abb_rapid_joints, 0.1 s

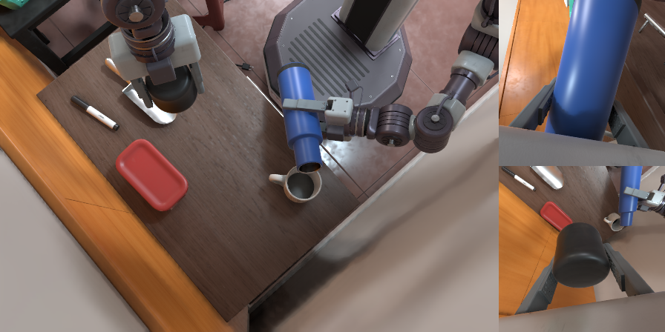R joints 120 -8 -120 47 -65 47 89, 638 56 433, 11 25 -96, -91 42 0, 71. L joints -8 17 16 99 -67 -1 87, 451 151 100, 60 -76 -27, 4 37 -93, 72. Torso joints 808. Camera 696 305 1178, -9 -11 -99, -75 66 0
T_ROB_R: MoveAbsJ [119.9,-7.5,-120.3,47.4,-65.0,46.8,88.9], vmax, fine, tool0;
T_ROB_R: g_MoveTo 71.0;
T_ROB_L: MoveAbsJ [-8.4,16.9,16.1,99.3,-66.9,-0.8,87.2], vmax, fine, tool0;
T_ROB_L: g_MoveTo 72.2;
Set_torso [807.8];

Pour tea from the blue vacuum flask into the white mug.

T_ROB_R: MoveAbsJ [120.0,-7.4,-120.2,47.6,-65.0,46.7,89.0], vmax, fine, tool0;
T_ROB_R: g_MoveTo 61.8;
T_ROB_L: MoveAbsJ [-8.4,16.9,16.2,99.2,-67.2,-0.4,88.3], vmax, fine, tool0;
T_ROB_L: g_MoveTo 62.7;
